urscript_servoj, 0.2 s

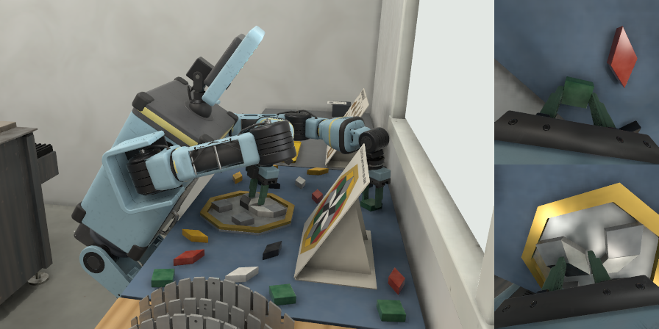R joints 141 6 -99 115 -68 72 59, 307 44 889, -16 3 -99, 70 -70 -14, 42. L joints 123 13 -88 54 85 -92 81, 672 130 875, 6 6 -100, -64 77 0, 48. Torso joints 330. Base. Camera 534 -1294 1464, -18 93 -32, 98 19 1
servoj([2.4546, 0.1069, -1.7358, 2.0156, -1.1788, 1.2501, 1.0226]) # right
rq_move(158) # right
servoj([2.1534, 0.2285, -1.5369, 0.9464, 1.4799, -1.6008, 1.4081]) # left
rq_move(143) # left
set_torso([0.330])
set_base([0.000, 0.000, 0.0000])

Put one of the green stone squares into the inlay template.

servoj([2.4559, 0.1075, -1.7339, 2.0152, -1.1766, 1.2521, 1.0219]) # right
rq_move(142) # right
servoj([2.1555, 0.2286, -1.5357, 0.9465, 1.4805, -1.6033, 1.4080]) # left
rq_move(166) # left
